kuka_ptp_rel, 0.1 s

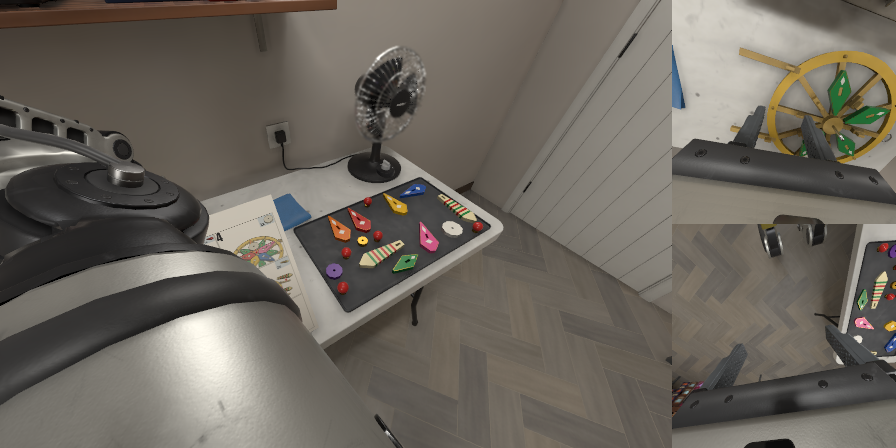R joints 104 32 -68 102 -71 115 -104, 384 -120 1139, 0 0 -100, 0 100 0, 110. L joints 56 130 -105 97 112 -48 37, 44 630 847, 0 0 -100, -99 14 0, 52. Torso joints 396. Base. Head 49 46. Camera 93 61 1270, 46 52 -72, 75 -66 0

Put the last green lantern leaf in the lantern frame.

L: PTP_REL {A1 -0.65, A2 -1.78, A3 2.20, A4 -0.03, A5 -0.86, A6 -0.89, A7 0.28}
